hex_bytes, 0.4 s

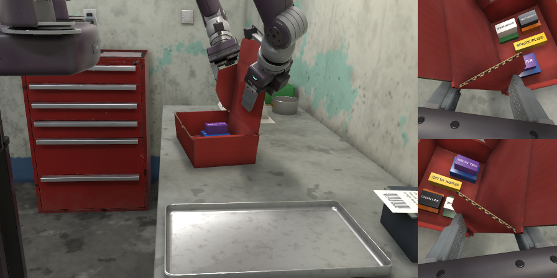R 125 193 898, -9 74 66, 74 -39 54, 66. L 75 192 1095, 25 74 -62, -91 40 12, 66. Base. Camera 358, 1 32 95, 100 -3 0

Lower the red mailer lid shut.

8AE7F07F28017F8B915988BA80D7F780780E46C592800800800
